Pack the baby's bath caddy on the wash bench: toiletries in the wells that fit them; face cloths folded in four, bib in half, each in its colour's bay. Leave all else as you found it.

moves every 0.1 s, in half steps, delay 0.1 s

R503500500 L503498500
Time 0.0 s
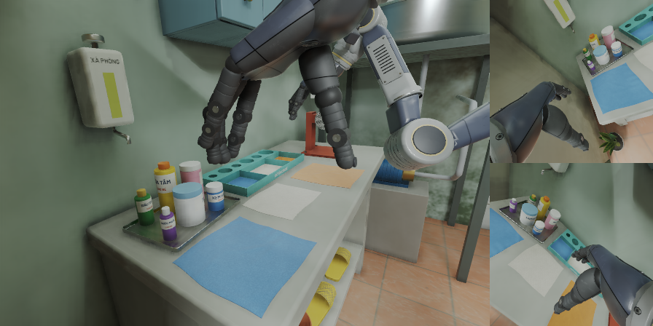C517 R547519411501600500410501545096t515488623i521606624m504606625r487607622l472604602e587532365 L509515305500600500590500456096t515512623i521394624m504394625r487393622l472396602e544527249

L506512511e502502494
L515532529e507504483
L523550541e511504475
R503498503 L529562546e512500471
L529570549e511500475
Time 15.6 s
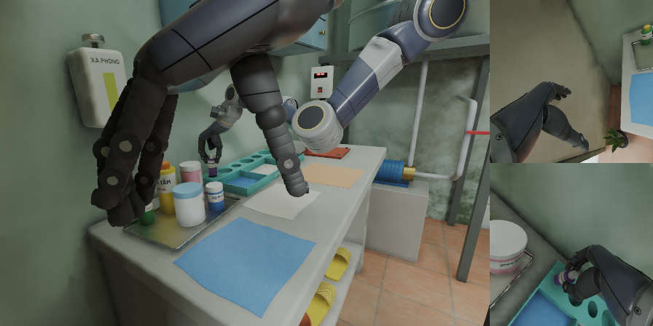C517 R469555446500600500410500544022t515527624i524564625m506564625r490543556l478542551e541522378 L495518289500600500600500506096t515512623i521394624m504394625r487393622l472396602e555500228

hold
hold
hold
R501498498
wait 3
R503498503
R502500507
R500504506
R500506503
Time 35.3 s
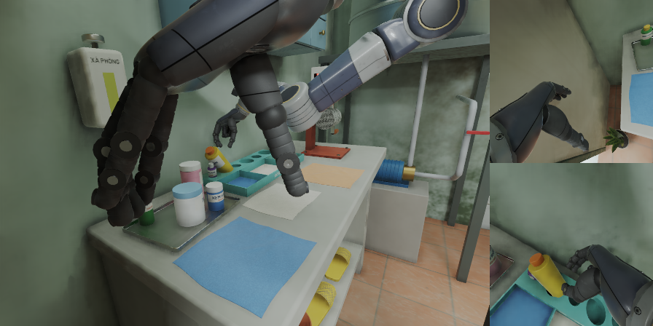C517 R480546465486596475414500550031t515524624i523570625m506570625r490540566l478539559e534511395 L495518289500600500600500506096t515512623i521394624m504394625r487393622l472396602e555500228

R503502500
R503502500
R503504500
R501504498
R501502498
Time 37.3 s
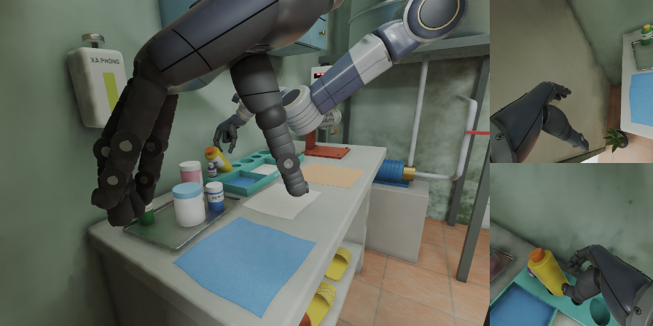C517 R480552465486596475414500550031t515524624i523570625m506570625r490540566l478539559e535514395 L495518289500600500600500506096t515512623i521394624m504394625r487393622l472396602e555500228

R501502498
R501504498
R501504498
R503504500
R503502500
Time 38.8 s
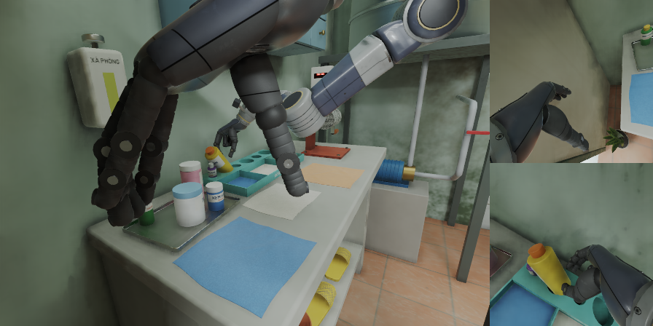C517 R480556465486596475414500550031t515524624i523570625m506570625r490540566l478539559e536515395 L495518290500600500600500506096t515512623i521394624m504394625r487393622l472396602e555500228

R503504500
R503502500
R501502498
R501504498
R501504498
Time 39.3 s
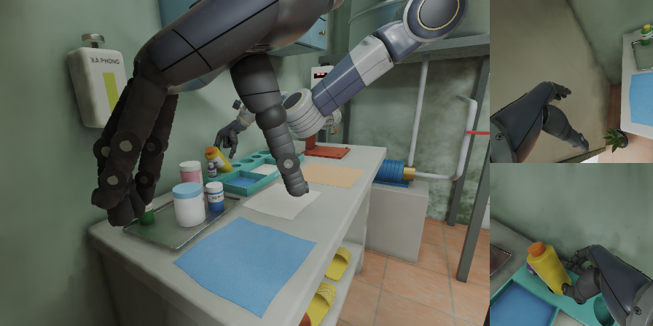C517 R480557465486596475414500550031t515524624i523570625m506570625r490540566l478539559e536515395 L495518290500600500600500506096t515512623i521394624m504394625r487393622l472396602e555500228

R503504500
R503502500
R503502500
R501504498
R501504498
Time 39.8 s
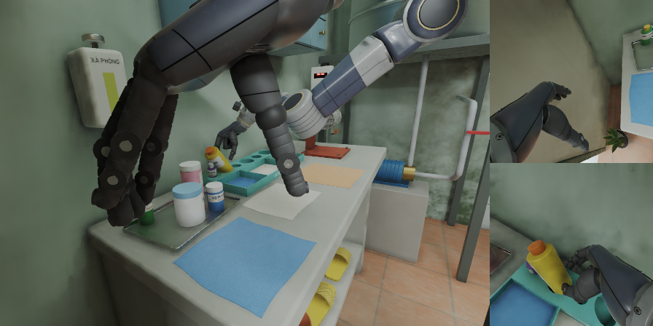C517 R480558465486596475414500550031t515524624i523570625m506570625r490540566l478539559e537516395 L495518290500600500600500506096t515512623i521394624m504394625r487393622l472396602e555500228

R501502498
R503502500
R503502500
R503502500
R501504498
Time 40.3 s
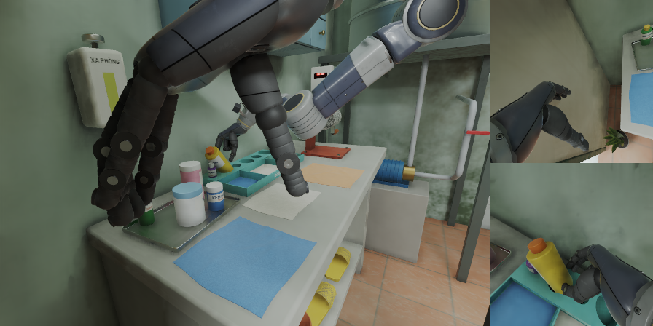C517 R480560465486596475414500550031t515524624i523570625m506570625r490540566l478539559e537516395 L495518289500600500600500506096t515512623i521394624m504394625r487393622l472396602e555500228

R501504498
R501502498
R501502498
R501504498
R503504500
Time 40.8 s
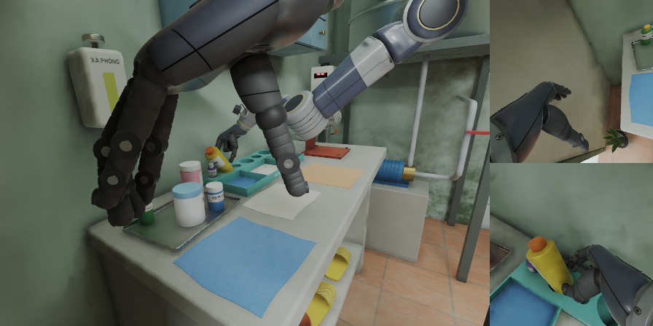C517 R480561465486596475414500550032t515524624i523570625m506570625r490540566l478539559e537517395 L496518289500600500600500506096t515512623i521394624m504394625r487393622l472396602e555500228

hold
R501502498
R501502498
Ri501499501
R501502498
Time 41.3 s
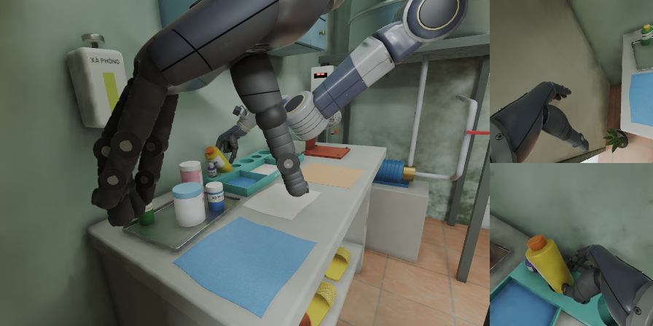C517 R480562465486596475414500550032t515524624i523571625m506570625r490540566l478539559e538517395 L496518289500600500600500506096t515512623i521394624m504394625r487393622l472396602e555500228

hold
hold
Rt500500501
R503500497i500498499
R501498496
Ri499498499
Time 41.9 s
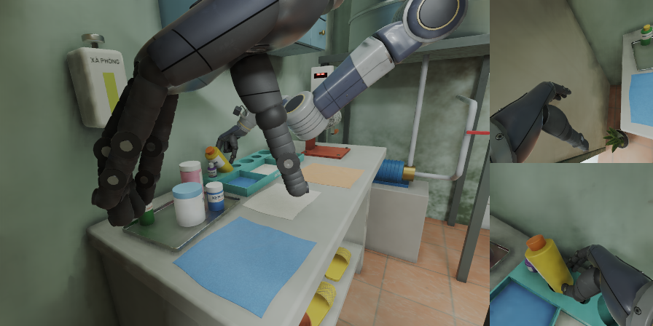C517 R480562465486596475414500551032t515523625i524571626m506570625r490540566l478539559e538517395 L495518290500600500600500506096t515512623i521394624m504394625r487393622l472396602e555500228

hold
R500496500
Ri500499500
R501500498t501501499
R501502498
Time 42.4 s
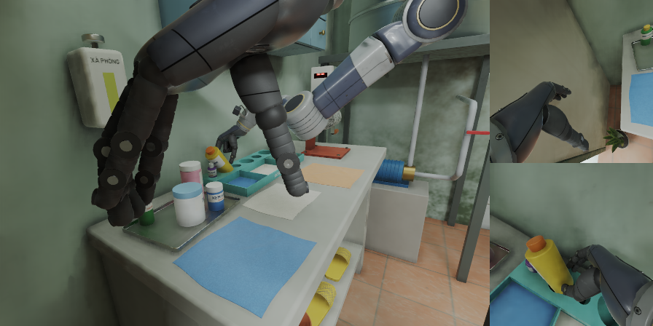C517 R480562465486596475414500550032t515523625i523570625m506570625r490540566l478539559e537517395 L495518290500600500600500506096t515512623i521394624m504394625r487393622l472396602e555500228

R503502500
hold
R501502498
hold
R501500498t500502500
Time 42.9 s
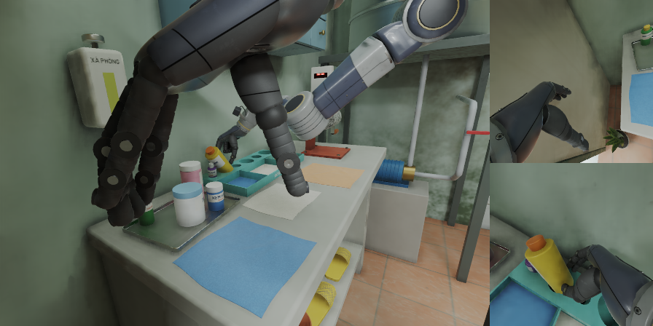C517 R480562465486596475414500550032t515523624i524570625m506570625r490540566l478539559e538517395 L496518289500600500600500506096t515512623i521394624m504394625r487393622l472396602e555500228

hold
hold
Ri500499500
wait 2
R502500501i500499500
Rt501501500
R503496500
R504496501
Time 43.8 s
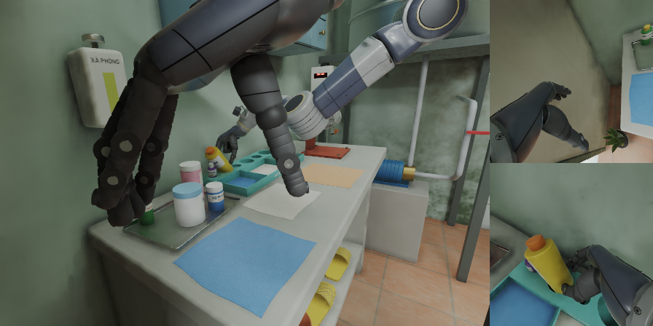C517 R480562466486596475414500550032t515523624i524570626m506570625r490540566l478539559e538517396 L496518289500600500600500506096t515512623i521394624m504394625r487393622l472396602e555500228

R504500501
R503502500
hold
hold
hold
Rt499500500
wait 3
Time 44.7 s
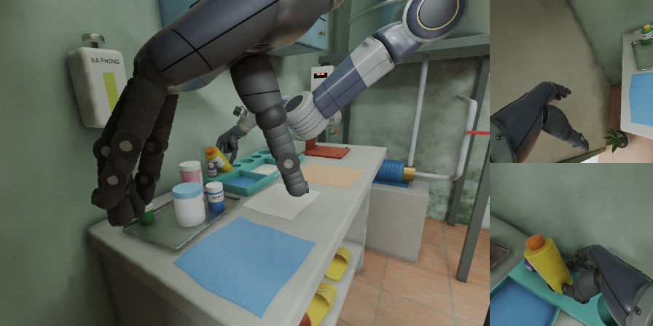C517 R480562466486596475414500550032t515523624i524570625m506570625r490540566l478539559e538517396 L495518289500600500600500506096t515512623i521394624m504394625r487393622l472396602e555500228

Ri501500499
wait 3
Ri499500501
hold
hold
Ri500499500
Rt501500501
hold
hold
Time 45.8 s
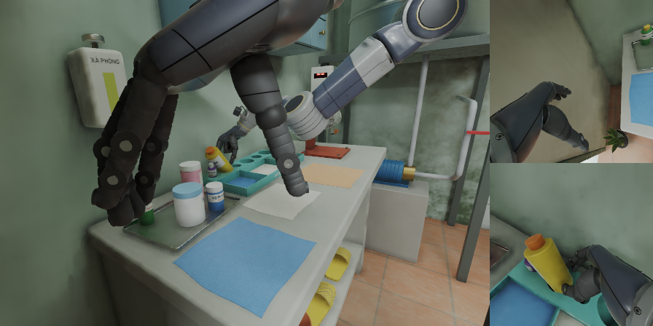C517 R480562466486596475414500550032t515523625i524570625m506570625r490540566l478539559e538517396 L496518290500600500600500506096t515512623i521394624m504394625r487393622l472396602e555500228

hold
hold
Rt500501499
hold
hold
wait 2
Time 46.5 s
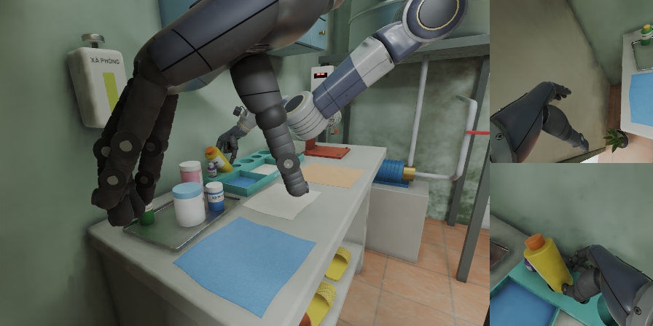C517 R480562466486596475414500550032t515523624i524570625m506570625r490540566l478539559e538517396 L495518290500600500600500506096t515512623i521394624m504394625r487393622l472396602e555500228

hold
Rt501500500
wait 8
Rt500501500
hold
Ri500499499
hold
hold
hold
hold
Ri500500501
hold
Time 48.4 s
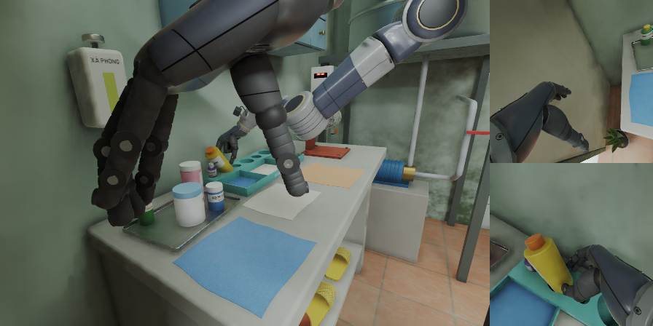C517 R480562466486596475414500550032t515523624i524570625m506570625r490540566l478539559e538517396 L495518290500600500600500506096t515512623i521394624m504394625r487393622l472396602e555500228

hold
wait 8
Ri499499499
hold
hold
Ri500499500
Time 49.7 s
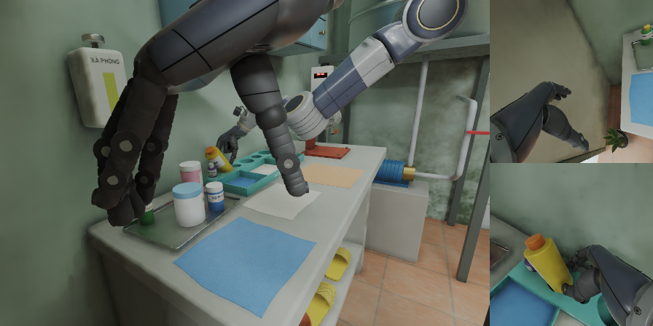C517 R480562466486596475414500550032t515523624i523570625m506570625r490540566l478539559e538517396 L496518290500600500600500506096t515512623i521394624m504394625r487393622l472396602e555500228

hold
hold
Ri501500500
hold
hold
hold
hold
Rt501500500
hold
hold
Ri500499501
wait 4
Ri500500499
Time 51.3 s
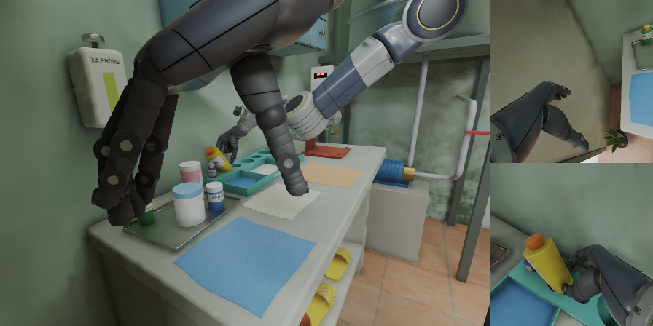C517 R480562466486596475414500550032t515523624i524570625m506570625r490540566l478539559e538517396 L495518290500600500600500506096t515512623i521394624m504394625r487393622l472396602e555500228

Rt500500499
hold
hold
R502498501
Rt500500501
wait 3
Rt500499500i500502500m500502500
Rt500489500i500510500m500510500
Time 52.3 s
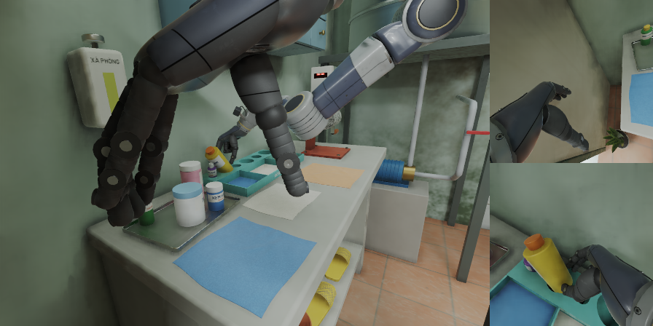C517 R480562466486596475414500550032t515523625i524570625m506570625r490540566l478539559e538517396 L495518289500600500600500506096t515512623i521394624m504394625r487393622l472396602e555500228

Rt500479499i500518500m500518500
Rt500482500i500517500m500517500
Rt500490500
hold
hold
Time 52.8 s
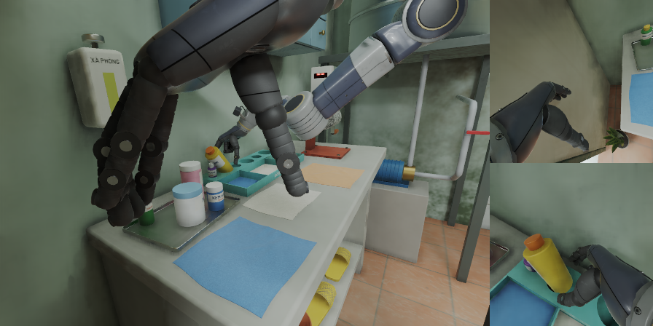C517 R480562466486596475414500550072t515503625i524590625m506590625r490540566l478539559e538517396 L495518289500600500600500506096t515512623i521394624m504394625r487393622l472396602e555500228

R504486495507504495500
R506468490516510490500
R500458482523510486500
R490458475527506481500
R483460471528502480500
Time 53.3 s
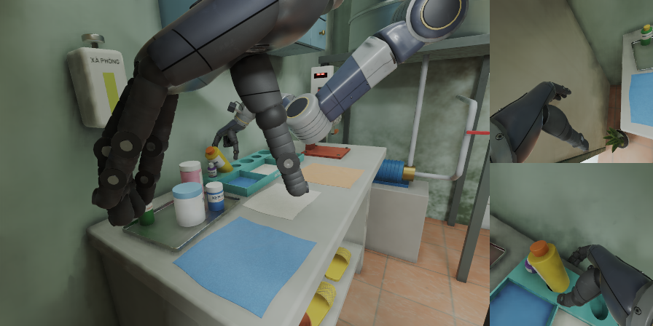C517 R480556464493599489417500555073t515502625i524590625m506590625r490540566l478539559e538518389 L496518289500600500600500506096t515512623i521394624m504394625r487393622l472396602e555500228

R483462471530500481500
R483464471531500480500
R481470470530500478500
R481476467528500480500
R482482466530500481500
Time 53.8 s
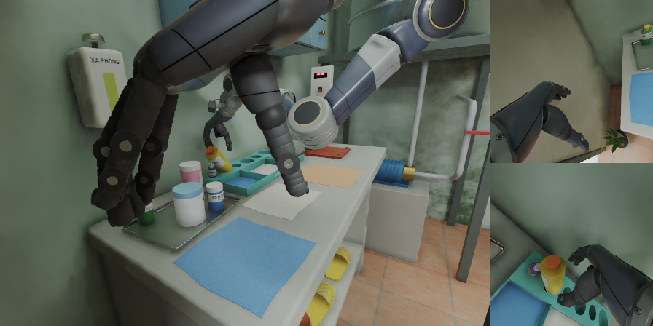C517 R475546457513598518417501556073t515502625i524590625m506590625r490540566l478539559e539519379 L495518289500600500600500506096t515512623i521394624m504394625r487393622l472396602e555500228

R482486469529500483500
R483490474526500483500
R490494484516500488500
R497496495507500495500
hold
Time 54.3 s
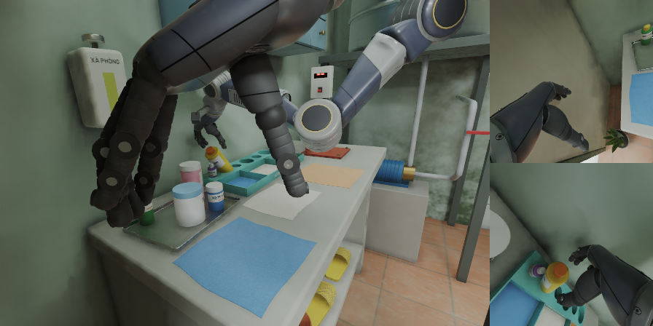C517 R471543451526588539417500556073t515502625i524590625m506590625r490540566l478539559e540520374 L495518289500600500600500506096t515512623i521394624m504394625r487393622l472396602e555500228

hold
R503500500
hold
hold
R503500500
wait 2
R496518489501498498500e502502491
R493536481
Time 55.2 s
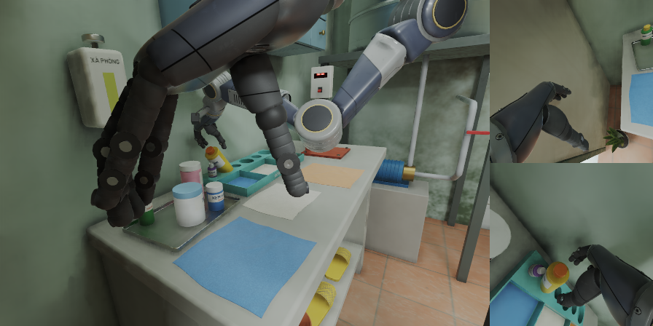C517 R471544451526588539417500556073t515502625i524590625m506590625r490540566l478539559e541521374 L496518289500600500600500506096t515512623i521394624m504394625r487393622l472396602e555500228

R498534487501498498500
R506522500
R506512502
hold
hold
